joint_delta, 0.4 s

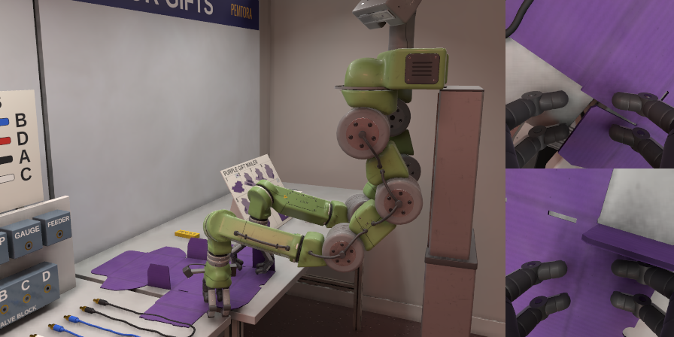R joints -24 -16 44 80 135 120 -35, 462 -49 18, 19 0 -98, -94 -29 -18, 40, tips 18 -28 131, 18 28 130, -18 29 131, -18 -28 130. L joints 6 -29 59 72 150 115 -98, 457 203 6, 15 -13 -98, 56 -80 19, 40, tips 18 28 130, 18 -28 130, -18 -28 130, -18 28 130. Torso joints 716. Base. Camera -97 1303 635, 37 -91 -20, -93 -37 0

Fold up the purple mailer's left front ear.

R500503481500518470519501i500500500m500500500r500500500 L466498500509493500534501t500500500i500500500m500500500r500500500 B500500500
